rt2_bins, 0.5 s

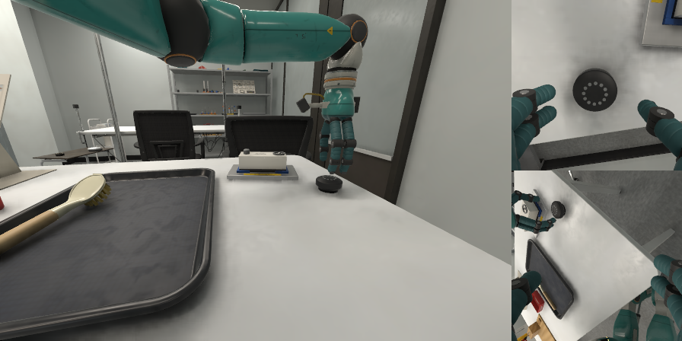R 437 -258 962, 23 60 -77, -27 -72 -64, 109, tips 0 -64 145, 12 63 146, -12 62 147. L 619 35 821, 0 0 -100, 94 34 0, 80, tips 0 49 145, 12 -48 147, -12 -48 147. Base. Head 22 17. Camera 178 35 923, 88 36 -30, 38 -93 0

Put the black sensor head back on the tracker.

0 128 128 128 128 128 128 34 128 128 128 128 128 128 128 128 128 128 128 119 128 128 128 90 128 128 128 128 128 128 128 128 128 128 128 128 128 128
